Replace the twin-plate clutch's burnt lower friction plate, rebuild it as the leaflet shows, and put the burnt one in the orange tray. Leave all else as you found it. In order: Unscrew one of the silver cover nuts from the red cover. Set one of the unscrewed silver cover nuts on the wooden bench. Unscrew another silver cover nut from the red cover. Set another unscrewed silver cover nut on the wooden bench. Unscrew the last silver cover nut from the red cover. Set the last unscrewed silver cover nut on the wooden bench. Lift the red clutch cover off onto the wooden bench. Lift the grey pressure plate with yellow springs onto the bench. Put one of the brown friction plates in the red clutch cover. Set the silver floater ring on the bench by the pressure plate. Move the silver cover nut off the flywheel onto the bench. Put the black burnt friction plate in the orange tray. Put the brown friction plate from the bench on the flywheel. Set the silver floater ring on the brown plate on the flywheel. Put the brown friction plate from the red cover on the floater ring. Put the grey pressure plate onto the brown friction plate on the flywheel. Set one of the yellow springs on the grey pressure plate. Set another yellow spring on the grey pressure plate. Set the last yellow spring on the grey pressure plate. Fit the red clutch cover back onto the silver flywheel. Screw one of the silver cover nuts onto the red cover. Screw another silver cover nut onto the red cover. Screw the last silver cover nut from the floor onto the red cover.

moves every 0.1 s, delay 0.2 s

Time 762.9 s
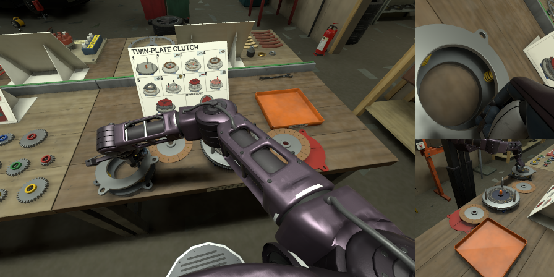C551 R437629324518595474471531591000t518537568i514541605m505537563r491534556l481533550e503566315 E487552

R496494500
R498481500e498483503
R501470500501499501500e503472507
R506470501505496504500e514473510
R510476501508493508500e523480512
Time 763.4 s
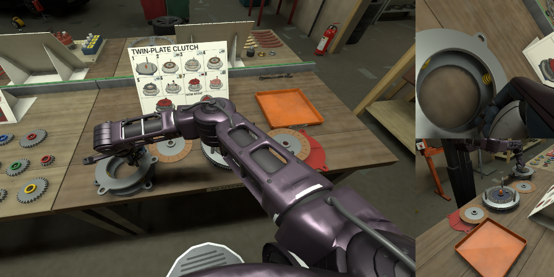C551 R436624324518595474471530591000t518537568i514540605m505537563r491534556l481533550e502559316 E487552

R513481502510491510500e527480512
R514482503511491511500e528477511
R515480504511491511500e528473508
R515482503510491510500e527475506
